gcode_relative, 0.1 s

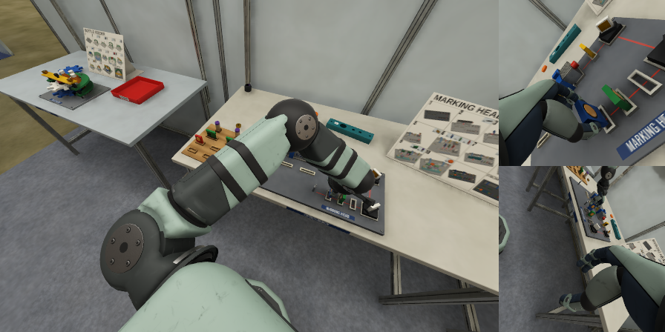R 322 -485 182, 0 0 -100, 58 82 0, 51, tips 12 8 104, 20 71 105, 5 71 105, -8 34 56. L 580 36 71, 0 0 -100, -96 -28 0, 20, tips 14 -17 104, 13 -60 105, 5 -38 52, -8 -36 47. Base. Head 40 52. Camera 112 46 653, 47 40 -78, 64 -76 0

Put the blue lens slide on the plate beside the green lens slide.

T1 G91 G1 X0.0 Y0.0 Z0.0 A0.0 B0.0 C0.0 S51.1
T2 G91 G1 X-0.5 Y0.0 Z-0.5 A0.0 B0.0 C-0.5 S4.5
